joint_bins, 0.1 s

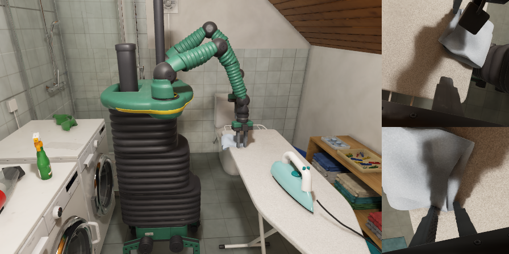R joints -28 63 -13 98 -163 -21 87, 481 -97 894, 2 -10 -99, 99 14 1, 30. L joints 1 47 12 105 3 28 -85, 489 90 1000, 0 -18 -98, -100 -1 0, 0. Torso joints 821. Base. Camera 117 -1337 1524, 5 92 -38, 100 -6 0

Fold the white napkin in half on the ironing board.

128 128 128 129 128 129 128 53 128 128 128 128 128 128 128 0 128 128 128 128
